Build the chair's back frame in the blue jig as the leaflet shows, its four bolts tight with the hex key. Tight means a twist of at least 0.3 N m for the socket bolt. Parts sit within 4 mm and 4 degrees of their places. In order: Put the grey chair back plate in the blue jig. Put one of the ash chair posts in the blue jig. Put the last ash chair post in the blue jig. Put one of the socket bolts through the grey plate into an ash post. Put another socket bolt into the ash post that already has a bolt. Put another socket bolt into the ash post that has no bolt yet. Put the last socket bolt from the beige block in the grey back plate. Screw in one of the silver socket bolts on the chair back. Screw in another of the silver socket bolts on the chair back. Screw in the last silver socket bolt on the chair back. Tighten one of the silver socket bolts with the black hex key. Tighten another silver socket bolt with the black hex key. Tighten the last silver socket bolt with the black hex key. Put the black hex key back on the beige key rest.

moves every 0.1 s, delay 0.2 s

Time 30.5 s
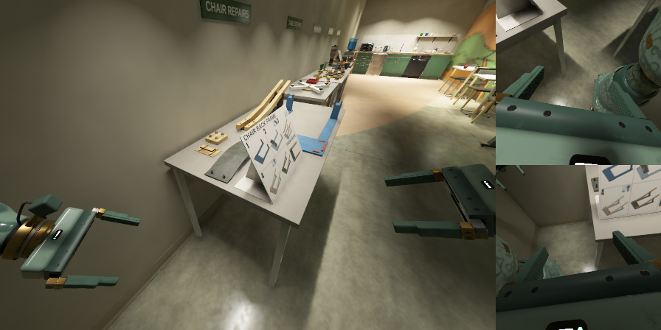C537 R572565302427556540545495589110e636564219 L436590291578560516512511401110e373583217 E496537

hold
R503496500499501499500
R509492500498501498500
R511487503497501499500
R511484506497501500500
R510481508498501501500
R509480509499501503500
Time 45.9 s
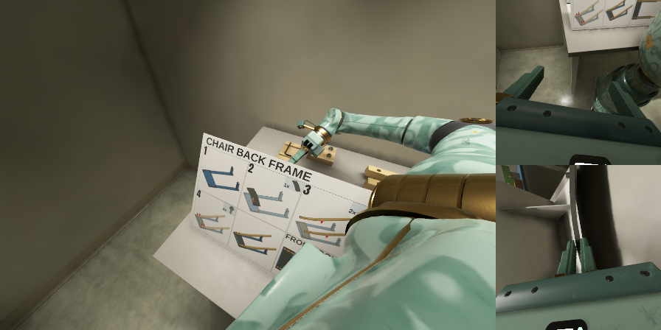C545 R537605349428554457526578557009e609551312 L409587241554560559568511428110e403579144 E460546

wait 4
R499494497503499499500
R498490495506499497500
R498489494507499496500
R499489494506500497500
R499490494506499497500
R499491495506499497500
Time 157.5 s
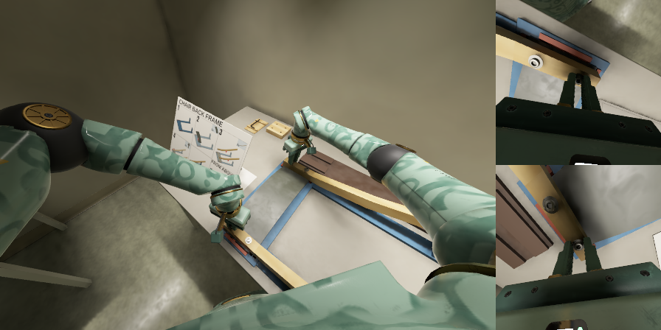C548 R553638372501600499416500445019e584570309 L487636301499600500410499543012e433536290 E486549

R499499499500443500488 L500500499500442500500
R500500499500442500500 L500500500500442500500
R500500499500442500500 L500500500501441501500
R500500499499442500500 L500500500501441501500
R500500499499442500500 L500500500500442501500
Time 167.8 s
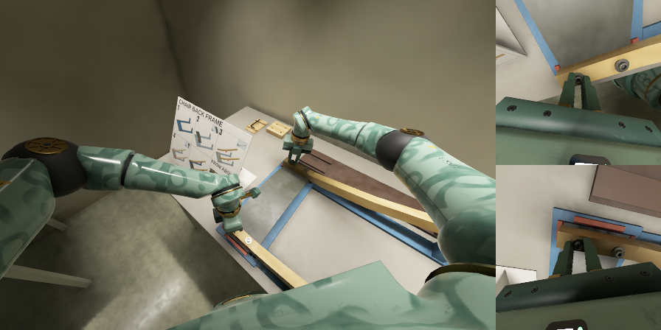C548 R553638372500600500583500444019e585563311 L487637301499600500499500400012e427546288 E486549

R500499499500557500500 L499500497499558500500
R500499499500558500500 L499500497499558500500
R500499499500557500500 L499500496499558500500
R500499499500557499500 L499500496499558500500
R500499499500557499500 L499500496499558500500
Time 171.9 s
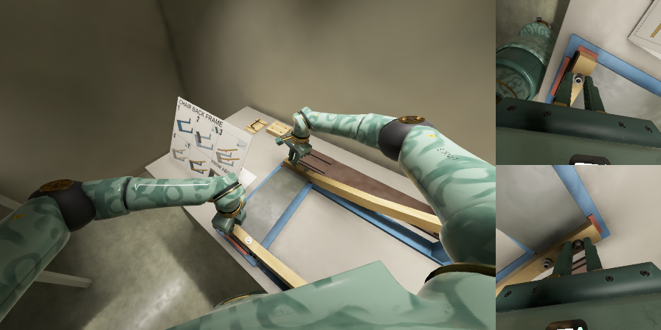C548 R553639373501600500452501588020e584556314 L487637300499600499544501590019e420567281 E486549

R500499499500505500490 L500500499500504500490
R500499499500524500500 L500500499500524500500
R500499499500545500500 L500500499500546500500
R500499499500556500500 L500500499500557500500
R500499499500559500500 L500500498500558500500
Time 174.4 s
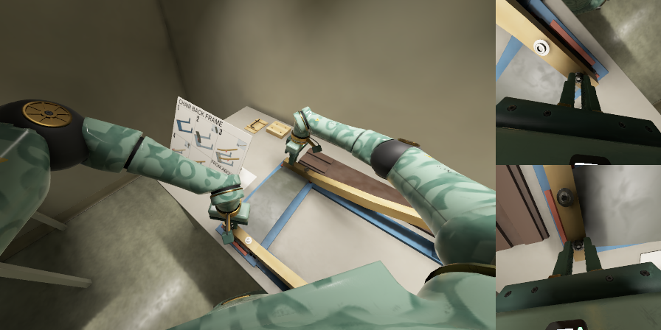C548 R552639372501600499421500439019e584568309 L487636301499600500406499535011e435534290 E486549

hold
hold
L500500499500500500500
hold
hold
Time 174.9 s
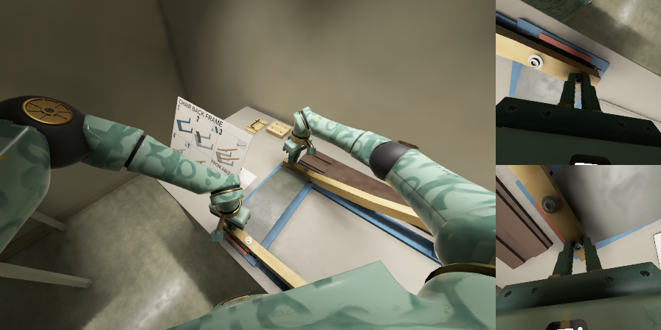C548 R553639372500600500414500448019e584569309 L487636301499600500411499546011e435533290 E486549

hold
L500500500500500500500
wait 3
R500499499500496500500 L500500499500496500508
R500499499500477500514 L499501498499475501500
R500499499500455500500 L498501497499453501500
R500499499500445500500 L499500498500444501500
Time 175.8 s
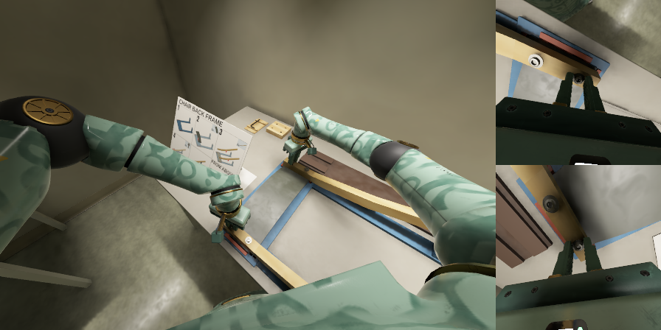C548 R553639372500600500428500430033e584568309 L487637300499600499403499524019e435534290 E486549

R500499499500442500486 L500500499500442501500
R500499500500442500500 L500500500500442501500
R500500499500442500500 L500500500501441501500
R500500499500442500500 L500500500501441501500
R500500499500442500500 L500500500501441500500
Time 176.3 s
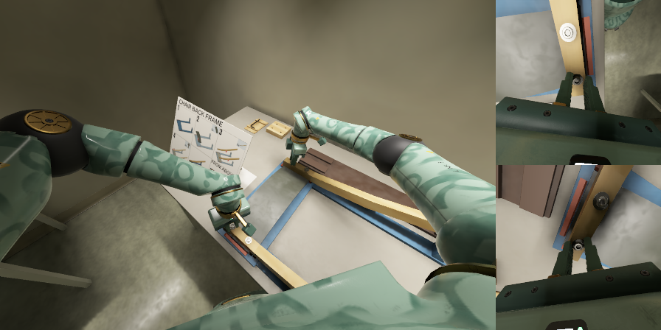C548 R553638372500600500516500401020e585565311 L487637300498600499425498434019e431539289 E486549

R500500499500442500500 L500500500501442500500
R500500499500442500500 L500500500500441500500
R500500499499443500500 L500500499500442501500
R500500499500443500500 L500500499500442501500
R500500499500442500500 L500499500501441501500
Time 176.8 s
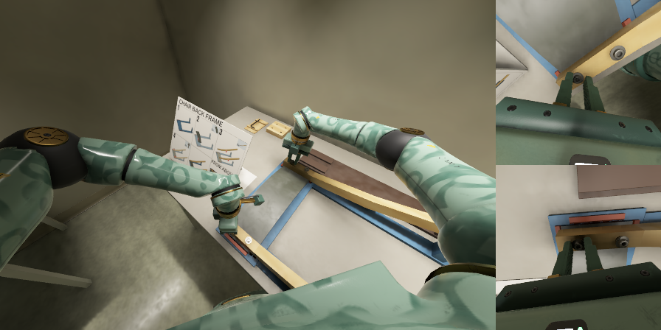C548 R553638372500600500594499465020e585561312 L487637300498600499522499402019e427546288 E486549

R500500499500442500500 L500499500501441501500e494511497
R500500500499442500500 L500500500501442500500
R500500500499442500500 L501500500501442500500
R500500500500443501500 L501500499500442500500
R499500499500443501500 L500499500500442500500
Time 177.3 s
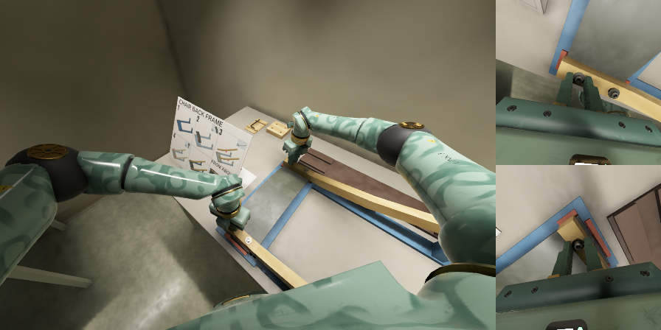C548 R553639372501600499569500572020e584559313 L487637300498600499599501484019e423553286 E486549

R499500499500442501500 L500499500500441501500
R499500499499442500500 L500500500500441501500
R499500499499442500500 L500500500501441500500
R499500498499446501500 L500500500501446500500
R500500498500466501500 L500500499500466500500
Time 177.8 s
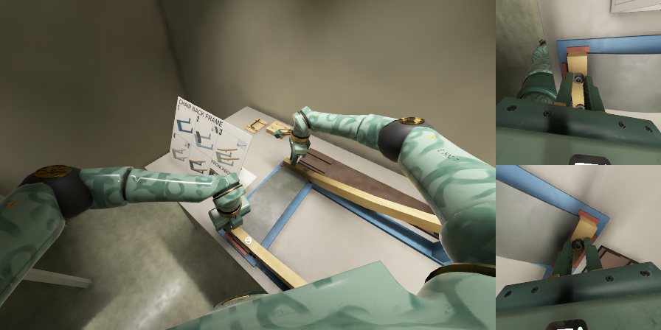C548 R553639372501600500471501596021e584556314 L487637300499600499561501579019e421563283 E486549

R500500498500487500500 L500500499500487500500
hold
hold
R500499499500525500490 L500499499500525500490
R501499499500548500500 L500499499500548500500
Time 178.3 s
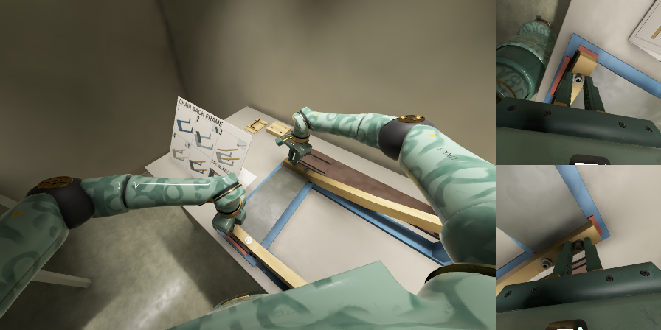C548 R553639372501600500454500589020e584556314 L487637300499600499547501588019e420566282 E486549

R501499499500558500500 L500499499500558500500
R501499499500559500500 L499499499500559500500
R501499499500560500500 L499499498500559500500
R501499498500560499500 L499499498500559500500
R501499498500560499500 L499500498500559500500
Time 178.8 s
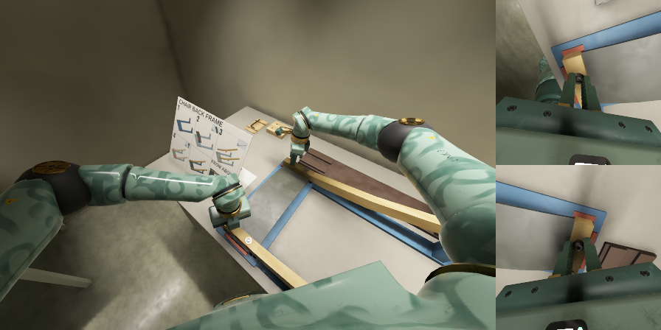C548 R553639372500600500543500590019e584558313 L487637300499600499599501514012e422557285 E486549

R501499498500559499500 L499500498500558500500
R501499498500559499500e502508497 L499500498500558500500
R500499498500559499500 L499499498500559500500
R500499498500559500500 L499500498500559500500
R500499498500559500500 L499500498500558500500
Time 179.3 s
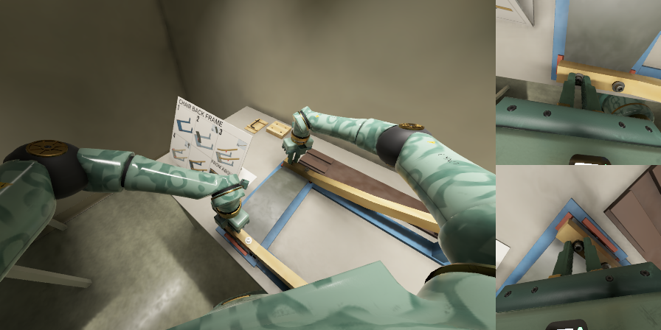C548 R553638372501600500600499505019e585560312 L487637300499600500559500419012e426548288 E486549

R500499498500559499500 L499500497499558500500
R500499498500559499500 L499500497499559500500
R500499498500559500500 L499500497499558500500
R500499499500556500500 L499500497499555500500
R500499499500543500500 L499500497500543500500
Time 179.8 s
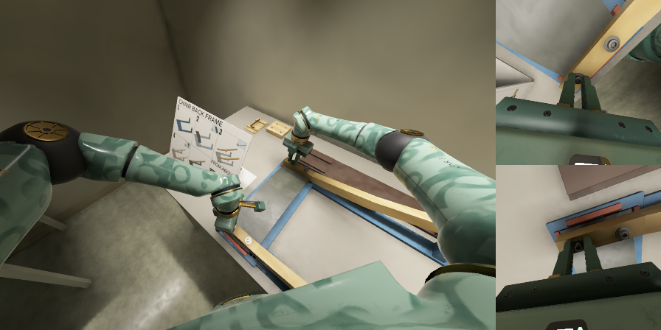C548 R553639372500600500544500410019e585563311 L487637301499600500448499414012e430541289 E486549

R499499499500529500500 L499500497500529500500
R500499499500521500500 L499500497499521500500
R500499499500519500500 L499500496499519501500
R500499499500519500500 L499500496499519501500
R500499499500522500500 L499500496499522500500
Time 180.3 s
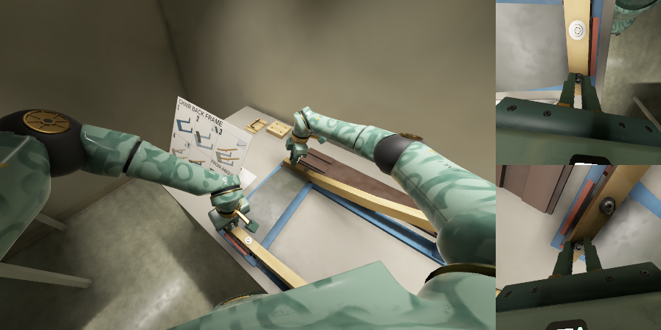C548 R553639372500600500496500400019e585565310 L487637301499600500413499450012e432538289 E486549

R500498499500535500500 L498500496499535500500
R500498499500549500500 L498500496499549500500
R500498500500556500500 L498500496499557500500
R500498500500553499500 L498500496499554501500
R500498500500534499500 L498500496499535501500
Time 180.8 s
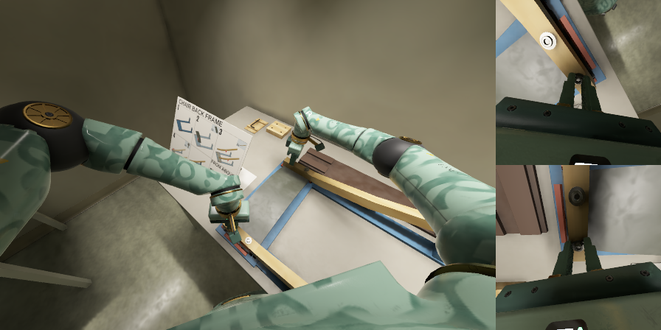C548 R553639372500600499434500425019e585567309 L487637301499600500401499516012e435534290 E486549

R500498500501513500500 L498500496499513501500
hold
hold
L500499499500500500500
hold
hold
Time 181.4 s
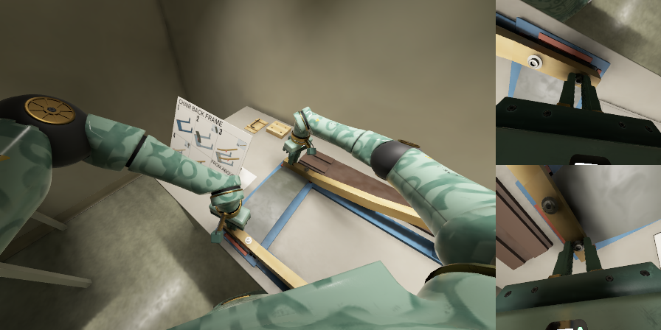C548 R553639372500600500414500448019e585568309 L487637301499600500411499547012e436533290 E486549

hold
R500498500500476500500 L499499498499475501514
R500498500500452500514 L498500497499451501507
R500498500500442500500 L498500496500441501500
R499499499500442500500 L499500498500442501500
R500500499500441500486 L500500500500442501500
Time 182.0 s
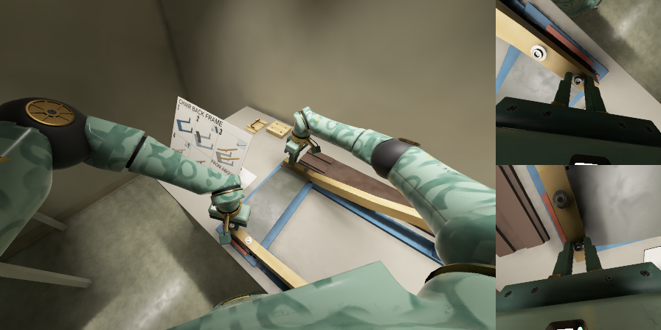C548 R553639372500600500445500417033e585566310 L487637300498600499400498503019e434535290 E486549

R500500499500441500500 L500500501500441501500
R500500500500441500500 L500500500501441501500
R500500499500442500500 L500500500501441501500
R500500499500442500500 L500500499501441500500
R500500499499442500500 L500499500501442500500
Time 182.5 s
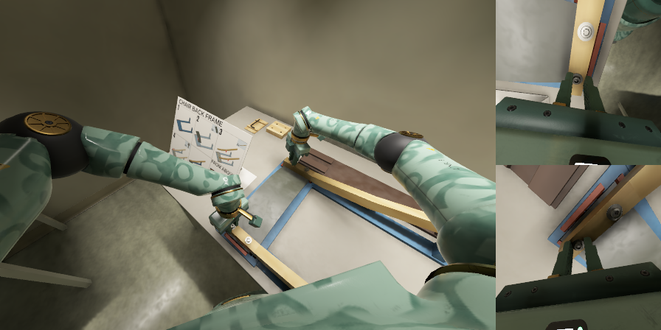C548 R553638372501600500556500417020e585563311 L487637300498600499459498409019e431540289 E486549

R500500499499442500500 L500499500500442500500
R500500499500441500500 L501499500500441501500
R500500499500441501500 L500500500501442501500e495511498
R500500499500445501500 L501500500501446501500
R500500499500465500500 L500500500500465500500
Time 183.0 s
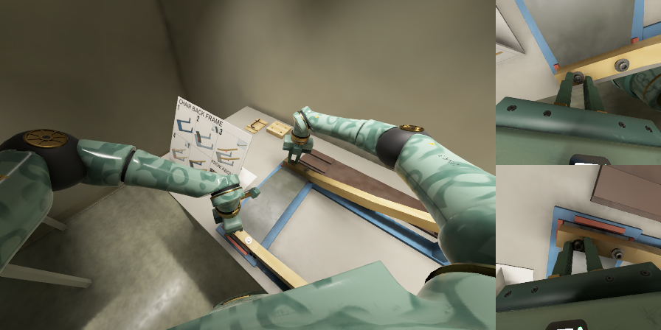C548 R553638372501600500600499499021e585560312 L487637300498600499552500414019e426547288 E486549

R500500500500487500500 L500500499500487500500
hold
hold
hold
hold
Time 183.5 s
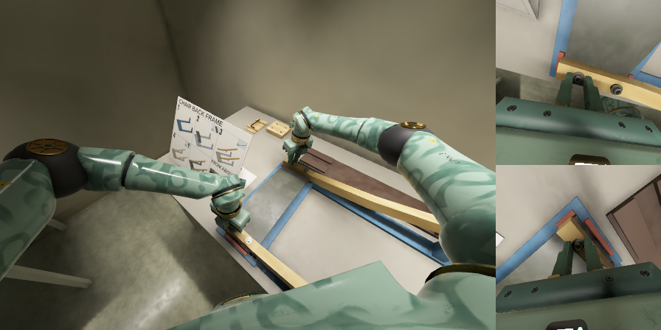C548 R553638372500600500592500540020e585559313 L487637300498600499582501443019e425549288 E486549

R500500500500524500490 L500499500500524500490
R500500500500548500500 L499499500500548499500
R500499500500558500500 L499500499500557499500
R500499500500558499500 L500500499500558500500
R500499500500559499500 L500500498499559500500
R500499500501559499500 L500500498499559500500
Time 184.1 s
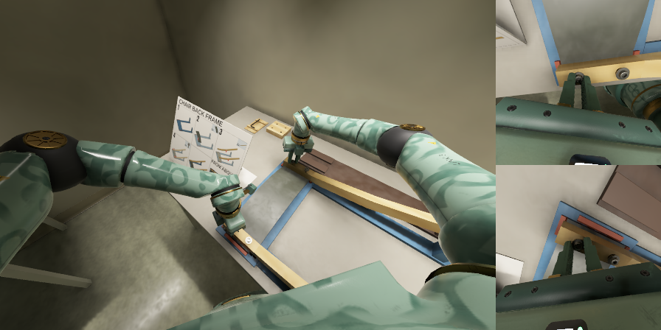C548 R553638372500600499594499465019e585561312 L487637300499600500520500402012e428543289 E486549

R500499500501558499500 L500500497499558500500
R501499500500558500500 L500500497499558500500
R501499500500558500500 L499500496499558500500
R501499500500559499500 L499500496499559499500
R501499499500559499500 L499500496499559500500
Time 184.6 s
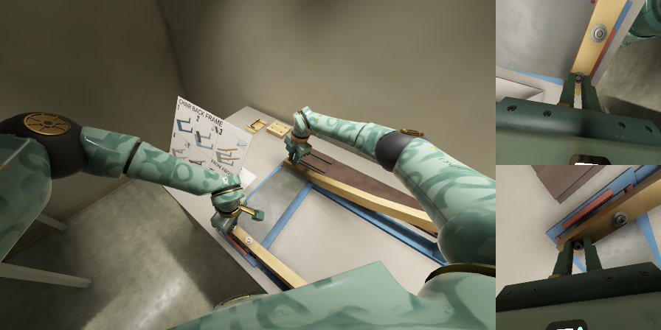C548 R553638372500600499525499403019e585564311 L487637301498600500431499428012e433537289 E486549

R501499499501556499500 L498500495499556500500
R501499499501543500500 L498500495499542500500
R501499499500528500500 L498500496499527501500
R501499499500521499500 L497500496499521501500
R501499499500519499500 L497500497499520501500
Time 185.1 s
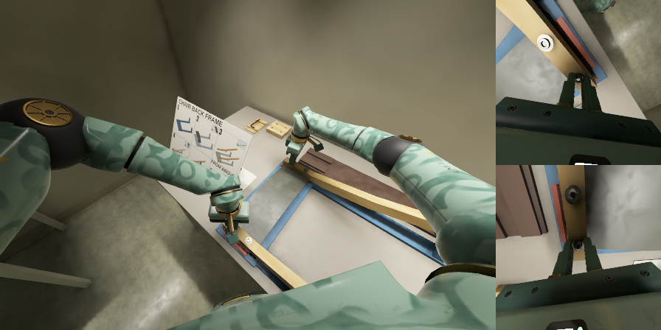C548 R552639372500600500438500422019e585566310 L487637301499600500401499511012e435534290 E486549

R501499499500519500500 L497500497499519501500
R501499499500518500500 L497500497499517501500
R501499498500511500500 L497500497499511501500
hold
hold
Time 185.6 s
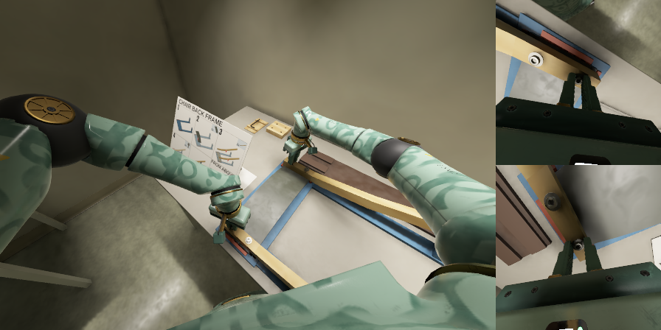C548 R552639372500600500415500447019e584567309 L487637301499600500411499545012e436533290 E486549

L500499499500500500500
hold
hold
hold
R500499498500476499500 L498499498500475501507
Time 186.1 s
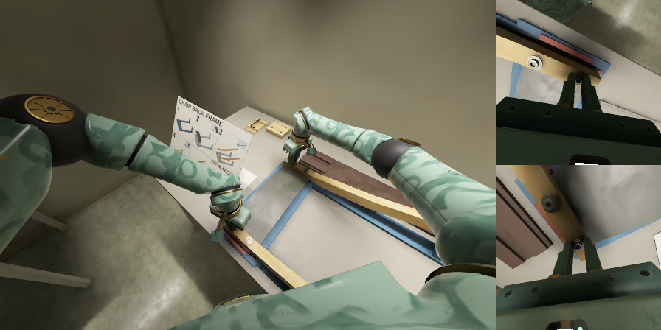C548 R553639372500600500415500448019e585567309 L487637301499600500412500547012e437533290 E486549

R500499498500452499500 L498500498500451502500
R500499498499442500500 L499500498500442501500
R501499498499441500500 L500500499500441501500
R501499499499440500500 L500499499500441501500
R501499499500440500500 L500499500501442501500
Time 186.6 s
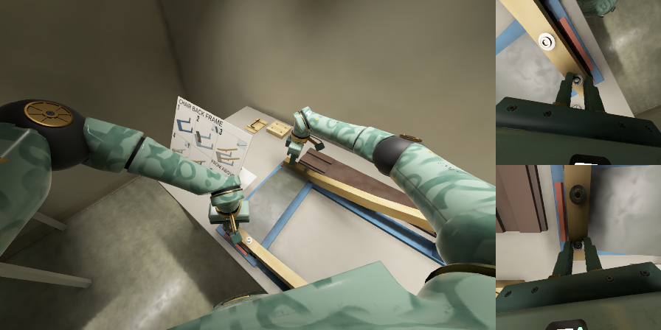C548 R553639372500600500473500404019e585565310 L487637300498600499404498471019e434536290 E486549

R501499499500441500500 L500500500501442501500
R501499499500441500500 L500500499500442500500
R501499499500440500500 L500500500500441500500
R500499499500441500500 L500499500501442501500
R500499499500440500500 L500499500501442501500
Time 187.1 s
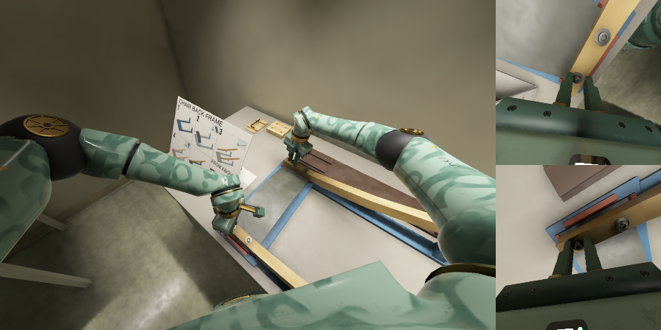C548 R553638372500600500572500430019e585562312 L487637300499600499479499402019e430541289 E486549

R500499499500440500500 L501500499501442501500e494509498
R500500499500441500500 L501500499500441501500
R500500499500446500500 L500499500500446500500
R500500499500465500500 L500499500501465500500
hold
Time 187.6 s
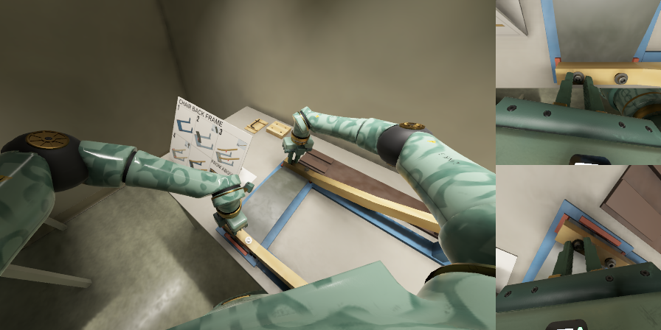C548 R553639372501600500596499528019e585559313 L487637300498600499575500433019e426547288 E486549

R500500499499498500500
hold
hold
R500500499500524500500 L500500499500524500490
R500500499501548500500 L500500499499548500500
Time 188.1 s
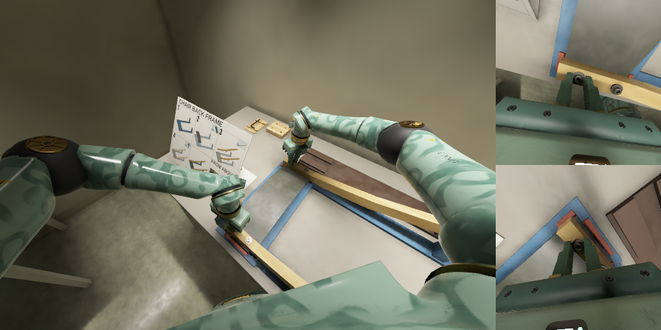C548 R553638372501600499592499540019e585559313 L487637300498600500582501442019e426548288 E486549

R500500499501557500500 L500500499499557500500
R500499500500556500500 L500500499500555499500
R500499500500542500500 L500500498500542499500
R500499500500529500500 L500500498499529500500
R500499500500521500500 L500500498499521500500
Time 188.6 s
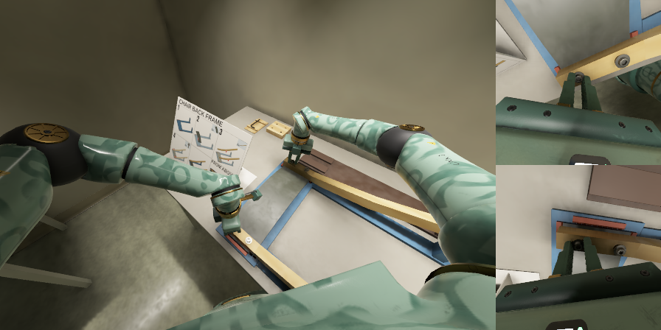C548 R553639372500600499589499454019e585561312 L487637301499600500508500400013e429542289 E486549

R500499499500519500500 L500500497499520500500
R500499499501519499500 L500500497500519500500
R501499499500522499500 L500500497500521500500
R501499499500535500500 L500500497499535500500
R501499500500547500500 L500500496499547500500
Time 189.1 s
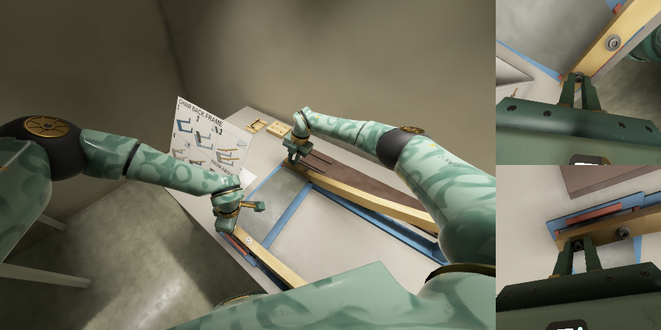C548 R553639372501600500565499424019e585562312 L487637301498600500470500405013e431540289 E486549

R501499499500540500500 L500500496499541500500
R500499499500481500500 L499499499500481500500
hold
hold
hold
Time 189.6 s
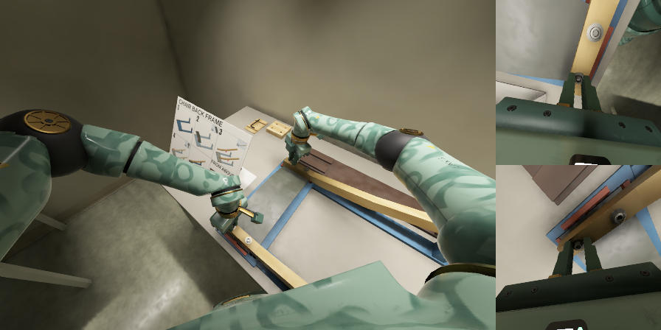C548 R553639372500600499550499414019e585562312 L487637301499600500453500412012e431539289 E486549

hold
R500499499500521500500
R500499499500543500500
R500499499500553499500
R500499499500553499500
R500499499500552500500
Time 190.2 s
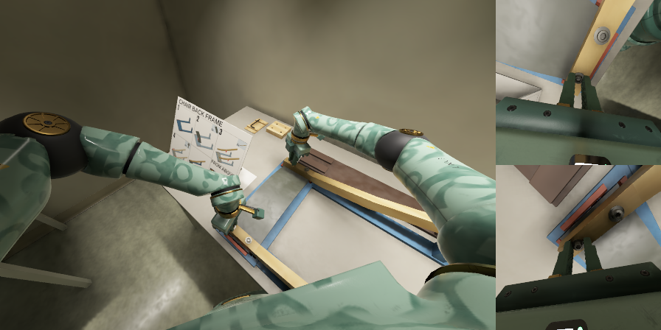C548 R552639372500600499503499400019e585563311 L487637301499600500453500412012e431539289 E486549

R500499499500553500500
R500499499500553499500
R500498499500550499500
R500498499500531500500
R500498498500511500500
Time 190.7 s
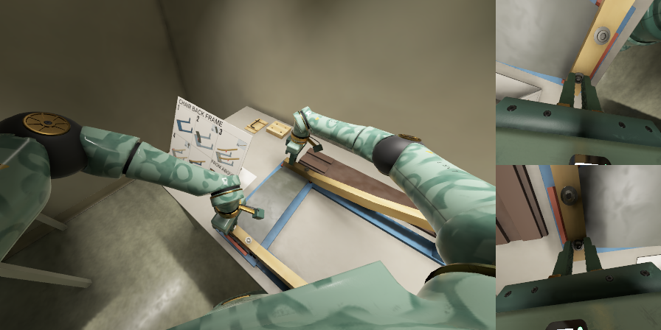C548 R553639372501600499420500440019e584566310 L487637301499600500453500412012e431539289 E486549

hold
R500498498500500500500
hold
R500499499
hold
hold
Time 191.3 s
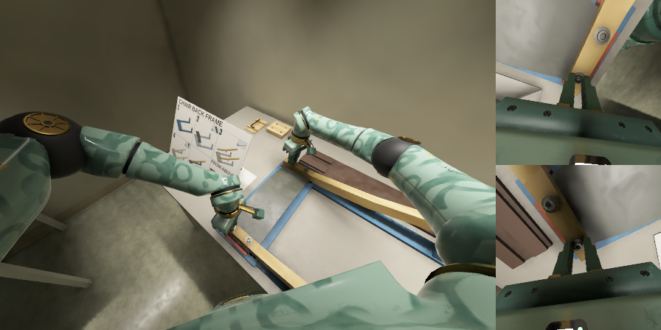C548 R553639372500600500415500448019e584567310 L487637301499600500453500412012e431539289 E486549

hold
R500499499500500500515 L499499499500499501514
R500499499500500500507 L499499499500499501512
hold
L500500500500500500500
R500499500 L500499501
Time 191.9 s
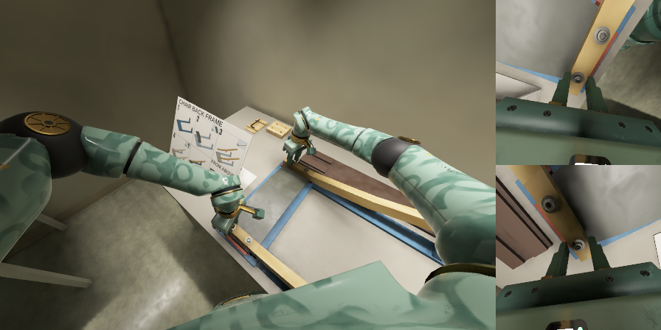C548 R553639372500600499415500448026e585567310 L487637301498600500454499411024e432539290 E486549

R500494499501497500500 L501493501501498499500
R500489499501493500500 L502485501503495499500
R500490499501481500500 L503484501505485499500
R500495499500466500500 L503489500506473498500
R500498500500454500500 L504492498506463496500
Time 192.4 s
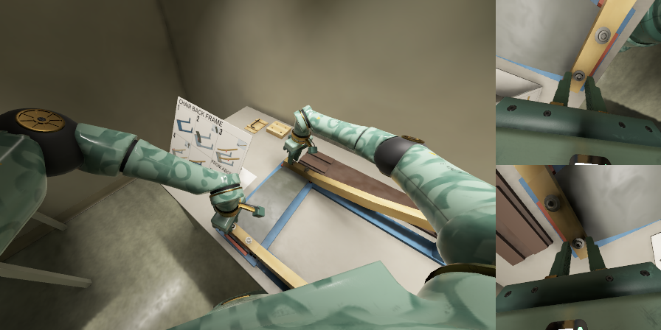C548 R553636372500600501422501437026e586565310 L487632301499600504463504407024e430536289 E486549

R500499500500448500500 L506492496505456495500
R500499499500452500500 L507493495503452495500
R500499499500458500500 L508494494502450494500
R500500499500457500500 L508495494502450493500
R500499500500453500500 L507497493501451493504
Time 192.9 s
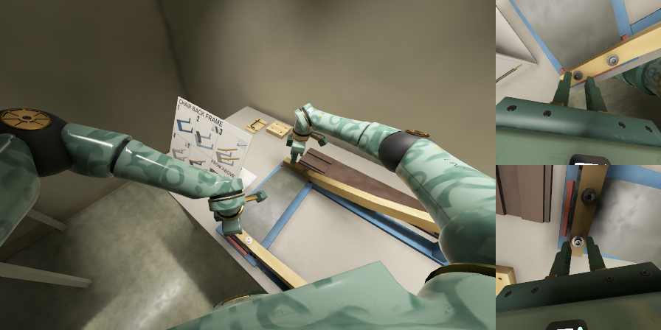C548 R553635372500600501488500401026e587562311 L490629300500599513533512406024e428540289 E486549

R500499500500455500500 L507498493500451493500
R500499499500459500500 L508498492499450493497
R500499499500458500500 L508498492499451493500e500518498
R500499500501453500500 L508499492498451493500e501519497
R500499500501454500500 L507501492497450493500e501521496
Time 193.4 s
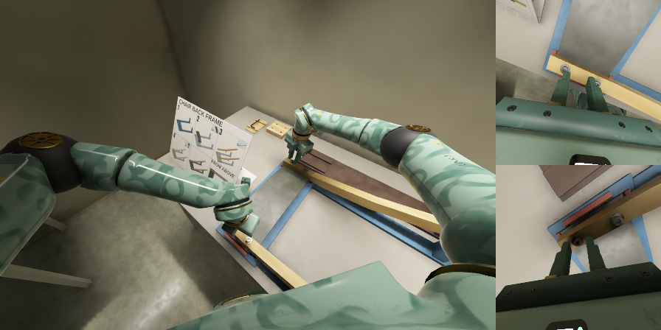C548 R553635372500600500563500422026e587559312 L494628296501599515595504469025e426549288 E486549

R500499500500459500500 L507502493497451494500e502523495
R500499499500458500500 L507503492496451495500e504524495
R500499499500454500500 L507504492495451496500
R500499499500455500500 L506506493495457497500
R499499500500459500500 L505506494495465498500
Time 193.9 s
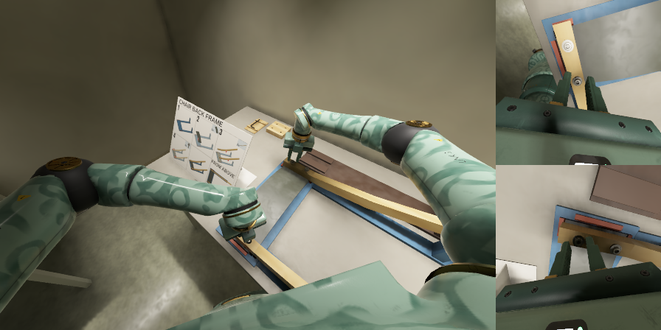C548 R553635372500600500600500493026e587557312 L498629292500600510582494556025e428562285 E486549

R499499500500457500500 L504506495495470499500e506508498
R500500499500454500500 L503506496495474500500e506504499
R501499500500455500500 L502504498497483500500
R501499500500458500500
R500499500501458500500 L500500499500499500500
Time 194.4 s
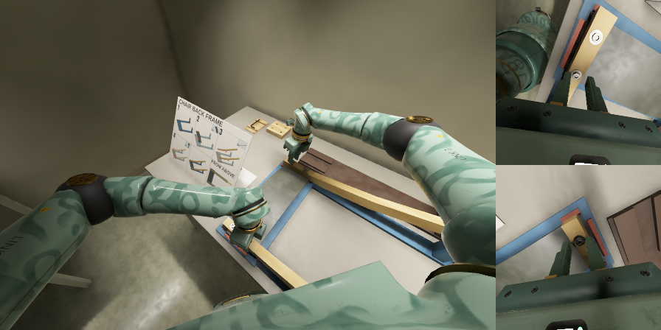C548 R553635372500600500568500574026e586555313 L500632289498600501535500594025e430567283 E486549

R500500499500455500500
R500499499500454500500
R500499499500457500500
R500499500500458500500
R500499500500454500500
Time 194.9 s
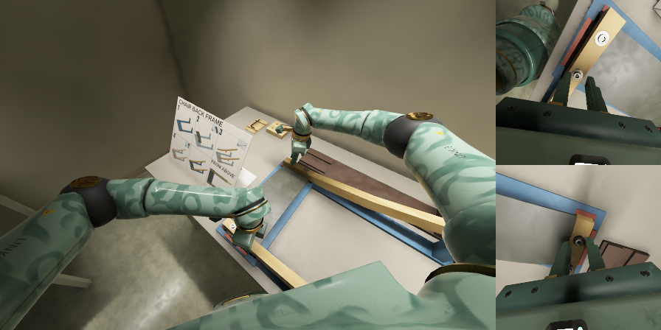C548 R553635372500600501502499600026e586554313 L500633289498600501534500594025e430568283 E486549

R500499499500450500500
R500499499500448500500
R500499500500454500500
R500499500500464500500
R500499499500479500500
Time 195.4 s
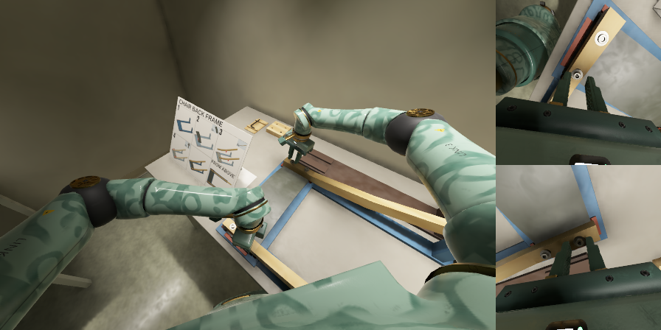C548 R553635372500600501420500560026e586552314 L500633289498600501534500594025e430568283 E486549

R500499499500492500500
hold
hold
hold
hold
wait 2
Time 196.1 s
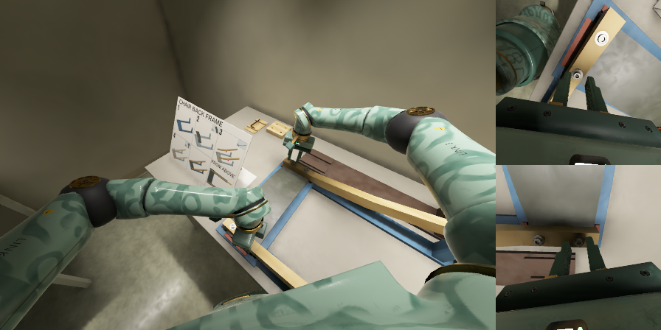C548 R553635372500600501410500544026e586551314 L500633289498600501534500594025e430568283 E486549

R501502500500500500494 L500504498499500500495
R501504501500500500493 L500508498499500500494
R500505501 L500509498499500500500
R499505500 L500507499
L500504499
R500500500500504500490 L500501499500504500490
R500499500500523500500 L500500499500523500500
